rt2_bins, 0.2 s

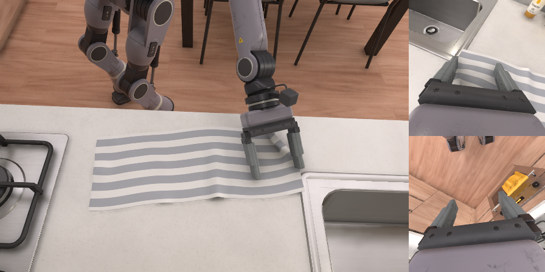R 341 12 605, 0 0 -100, 0 100 0, 94. L 223 922 400, 39 76 -52, 88 -47 -2, 82. Camera 533 1007 972, -38 -36 -85, -73 69 3

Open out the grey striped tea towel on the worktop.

0 128 128 128 128 128 128 0 126 129 129 129 127 129 17
